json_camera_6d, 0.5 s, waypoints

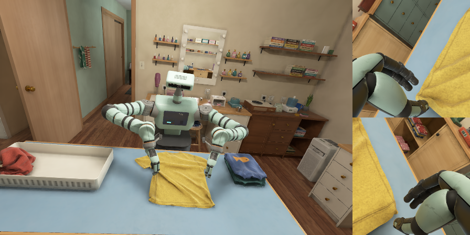R -113 263 800, -12 89 43, 46 44 -77, 27, tips 13 20 105, 18 59 106, 3 59 106. L 166 286 826, -11 90 43, 32 -38 87, 26, tips 13 -20 104, 18 -59 105, 3 -59 105. Base. Camera 1514, 11 -91 -41
{"right": {"position": [-0.113, 0.263, 0.800], "rotation": [0.879, -0.102, 0.466, 0.461, 0.436, -0.773], "gripper": 0.027, "thumb": [0.013, 0.020, 0.105], "index": [0.018, 0.059, 0.106], "middle": [0.003, 0.059, 0.106]}, "left": {"position": [0.166, 0.286, 0.826], "rotation": [-0.941, -0.230, 0.247, 0.321, -0.382, 0.867], "gripper": 0.026, "thumb": [0.013, -0.020, 0.104], "index": [0.018, -0.059, 0.105], "middle": [0.003, -0.059, 0.105]}, "base": [0.000, 0.000, 0.000]}

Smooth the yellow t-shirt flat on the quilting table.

{"right": {"position": [-0.113, 0.340, 0.790], "rotation": [0.867, -0.106, 0.487, 0.487, 0.387, -0.783], "gripper": 0.026, "thumb": [0.013, 0.020, 0.104], "index": [0.018, 0.059, 0.105], "middle": [0.003, 0.059, 0.106]}, "left": {"position": [0.162, 0.365, 0.810], "rotation": [-0.935, -0.231, 0.268, 0.335, -0.330, 0.883], "gripper": 0.026, "thumb": [0.013, -0.021, 0.104], "index": [0.018, -0.059, 0.105], "middle": [0.003, -0.060, 0.105]}, "base": [0.000, 0.000, 0.000]}
